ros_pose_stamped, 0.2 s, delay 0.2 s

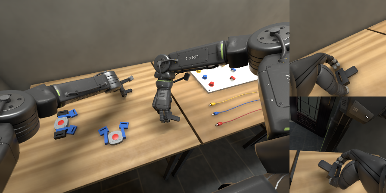R 413 -206 874, -14 -18 -97, -79 61 0, 36, tips 13 16 104, 20 64 105, 6 65 105, -8 36 47, -18 35 43. L 652 -62 824, 5 -30 -95, -99 -16 0, 56, tips 13 -5 104, 20 -74 105, 6 -73 105, -8 -34 56, -18 -33 51. Base. Camera 130 -24 1347, 64 -19 -74, -29 -96 0
right_pose: {position: {x: 0.4134, y: -0.2056, z: 0.8737}, orientation: {x: 0.438, y: -0.892, z: 0.050, w: 0.103}}
right_gripper: {position: 0.0358}
right_thumb: {thumb_x: 0.0127, thumb_y: 0.0158, thumb_z: 0.1044}
right_index: {index_x: 0.0198, index_y: 0.0640, index_z: 0.1053}
right_middle: {middle_x: 0.0061, middle_y: 0.0645, middle_z: 0.1046}
right_ring: {ring_x: -0.0082, ring_y: 0.0359, ring_z: 0.0467}
right_little: {little_x: -0.0183, little_y: 0.0352, little_z: 0.0425}
left_pose: {position: {x: 0.6523, y: -0.0618, z: 0.8239}, orientation: {x: 0.752, y: -0.641, z: 0.117, w: 0.101}}
left_gripper: {position: 0.0560}
left_thumb: {thumb_x: 0.0125, thumb_y: -0.0048, thumb_z: 0.1044}
left_index: {index_x: 0.0200, index_y: -0.0736, index_z: 0.1053}
left_middle: {middle_x: 0.0056, middle_y: -0.0732, middle_z: 0.1054}
left_ring: {ring_x: -0.0081, ring_y: -0.0341, ring_z: 0.0557}
left_little: {little_x: -0.0178, little_y: -0.0328, little_z: 0.0506}
base: {forward: 0.0000, left: 0.0000, turn_left: 0.000}

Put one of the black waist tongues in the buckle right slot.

right_gripper: {position: 0.0210}
right_thumb: {thumb_x: 0.0164, thumb_y: 0.0502, thumb_z: 0.0913}
right_index: {index_x: 0.0178, index_y: 0.0440, index_z: 0.1003}
right_middle: {middle_x: 0.0051, middle_y: 0.0467, middle_z: 0.0987}
right_ring: {ring_x: -0.0083, ring_y: 0.0361, ring_z: 0.0465}
right_little: {little_x: -0.0181, little_y: 0.0352, little_z: 0.0425}
left_pose: {position: {x: 0.6519, y: -0.0620, z: 0.8141}, orientation: {x: 0.752, y: -0.640, z: 0.118, w: 0.101}}
left_gripper: {position: 0.0562}
left_thumb: {thumb_x: 0.0132, thumb_y: -0.0053, thumb_z: 0.1045}
left_index: {index_x: 0.0192, index_y: -0.0732, index_z: 0.1052}
left_middle: {middle_x: 0.0056, middle_y: -0.0734, middle_z: 0.1054}
left_ring: {ring_x: -0.0081, ring_y: -0.0341, ring_z: 0.0558}
left_little: {little_x: -0.0178, little_y: -0.0328, little_z: 0.0509}
base: {forward: 0.0001, left: 0.0000, turn_left: 0.000}
